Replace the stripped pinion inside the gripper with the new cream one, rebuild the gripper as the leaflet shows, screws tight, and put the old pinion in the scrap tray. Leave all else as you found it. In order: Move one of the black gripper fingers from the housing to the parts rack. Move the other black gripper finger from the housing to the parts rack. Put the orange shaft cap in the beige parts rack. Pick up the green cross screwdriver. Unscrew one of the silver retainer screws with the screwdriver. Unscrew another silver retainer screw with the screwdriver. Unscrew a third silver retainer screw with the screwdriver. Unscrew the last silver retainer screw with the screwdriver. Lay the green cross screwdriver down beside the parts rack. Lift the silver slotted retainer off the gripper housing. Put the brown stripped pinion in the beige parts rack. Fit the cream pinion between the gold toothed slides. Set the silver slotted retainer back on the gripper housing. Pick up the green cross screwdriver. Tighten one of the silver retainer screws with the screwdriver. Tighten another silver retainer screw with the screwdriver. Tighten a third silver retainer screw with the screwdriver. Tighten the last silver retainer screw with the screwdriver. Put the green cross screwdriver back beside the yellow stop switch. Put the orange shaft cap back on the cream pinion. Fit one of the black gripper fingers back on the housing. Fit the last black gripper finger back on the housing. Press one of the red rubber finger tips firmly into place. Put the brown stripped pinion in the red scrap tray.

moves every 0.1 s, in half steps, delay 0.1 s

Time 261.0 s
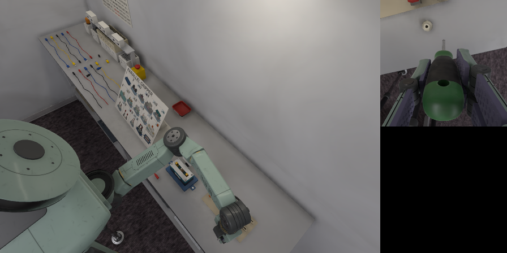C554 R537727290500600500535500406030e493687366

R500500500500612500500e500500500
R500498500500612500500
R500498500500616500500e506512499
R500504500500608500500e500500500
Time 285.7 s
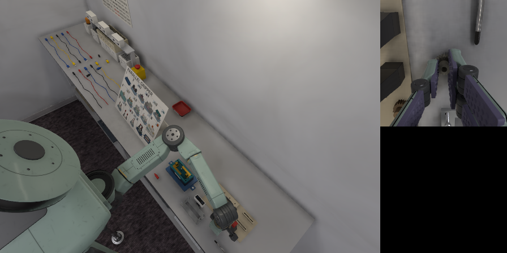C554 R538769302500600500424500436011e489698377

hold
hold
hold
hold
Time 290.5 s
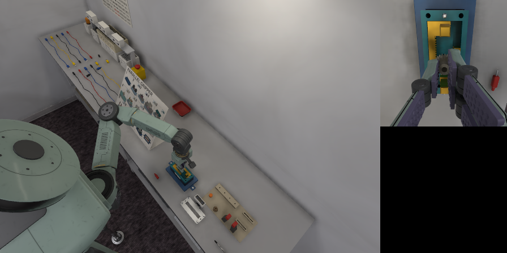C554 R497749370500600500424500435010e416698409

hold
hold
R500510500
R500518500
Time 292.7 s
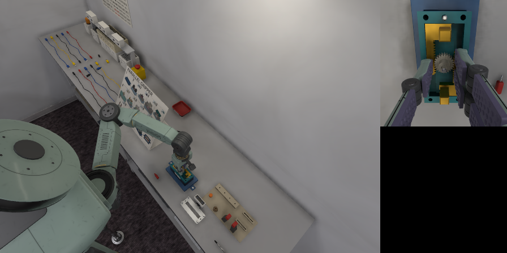C554 R497752369500600500424500435026e416700410

R504460488500500500506
R511468471
R520472451499500502515
R531480424
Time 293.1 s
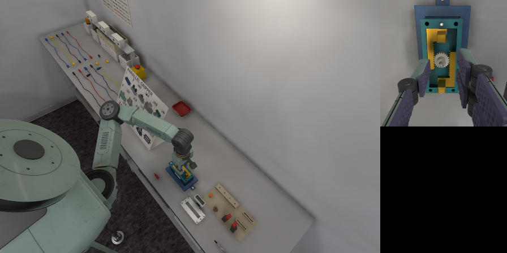C554 R498744365500600500424500435033e418695408

R540488406500500500515
R543496394
R543500394500500500515
R543500394
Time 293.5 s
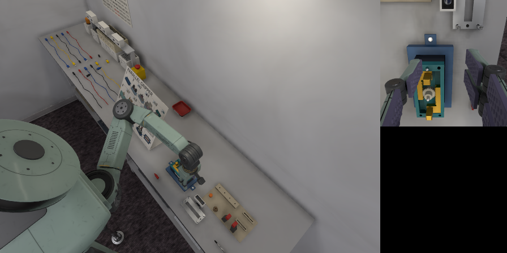C554 R506742346500600500424500435052e436688405

R542502395498500499514e605486459
R540508398e607516463
R537518409498500499508e600526463
R528528429e575518467
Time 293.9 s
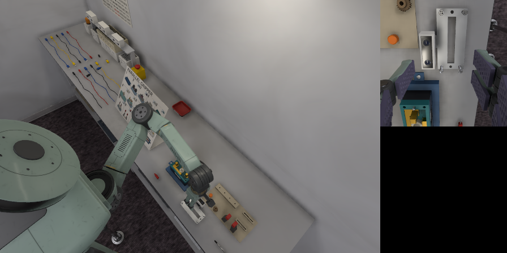C554 R515743325499600500424500435069e458686397

R520536451e549514476
R510542475
R504548491
R501552498
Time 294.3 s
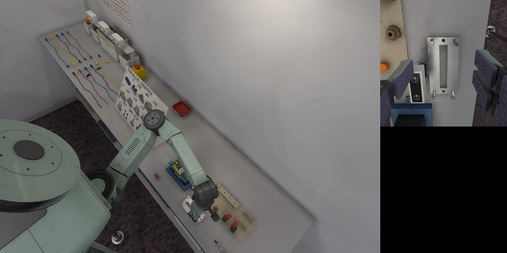C554 R518750316499600500424500435071e470689392

R500548500
R500530500
hold
R500500500
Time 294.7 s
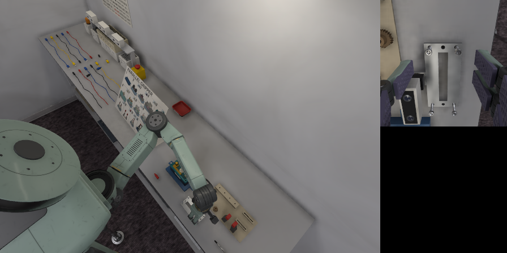C554 R518759315499600500424499435071e471693392

hold
R499502502
R499516502
R499530502
R499542502
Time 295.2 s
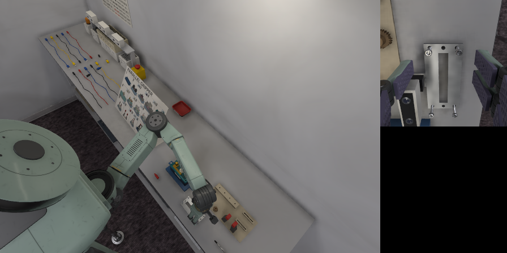C554 R518761316500600500424500435071e471694392

R500546500
R500542500
R500532500
R500518500
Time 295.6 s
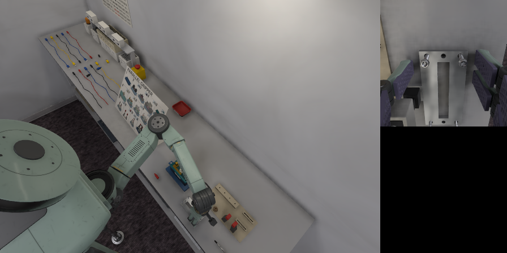C554 R518769316499600500424500435071e472698393

hold
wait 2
R500500500500498500460
R500500500500498500460
R500500500500500500460
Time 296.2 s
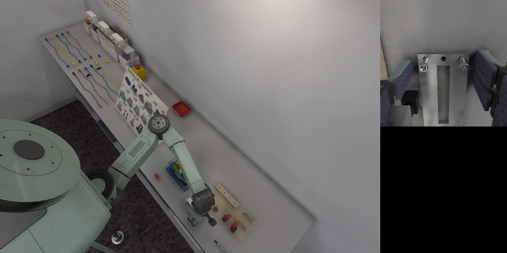C554 R518771316500600500424500435071e472699393

R500500500500500500460
R500500500500500500460
R500502500500500500490
R500502500500500500490
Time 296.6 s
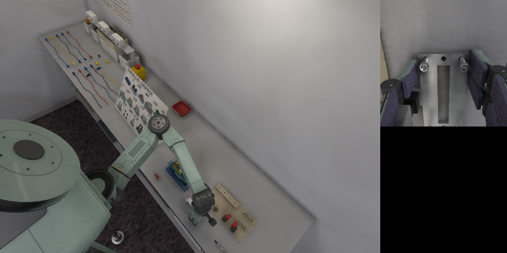C554 R518771316500600500424500435057e472699393

R500502500500500500490
hold
hold
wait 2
R500476500
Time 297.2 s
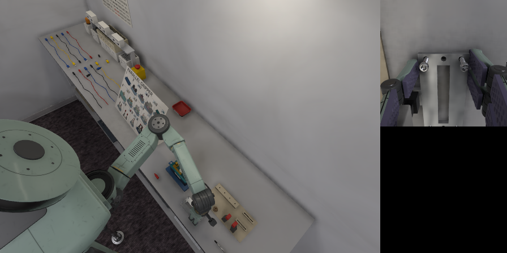C554 R518771316500600500424500435057e472699393

R500450500
R500422500
R499406502
R498406506
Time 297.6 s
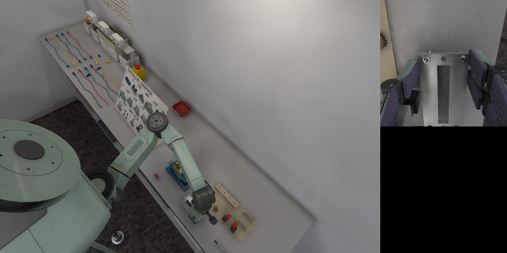C554 R518762316500600500424500435057e471694393

R495414514
R490430527
R486440544
R482458561
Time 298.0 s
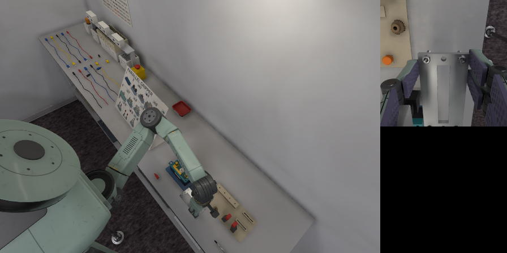C554 R517744319500600500424500435057e466687393

R477470574
R473484579
R473494579
R470498587
